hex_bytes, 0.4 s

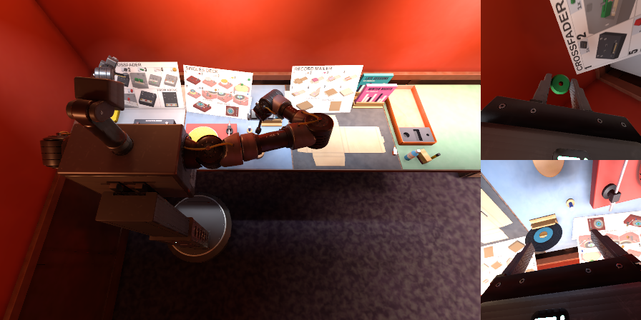R 98 1016 698, 1 91 42, -100 0 1, 110. L -712 924 1008, -23 42 88, -58 66 -47, 36. Base. Camera 1273, -1 91 41, 100 1 0

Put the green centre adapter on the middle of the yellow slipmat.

800800800800800800000A865FE77392F680F31FFF800800800
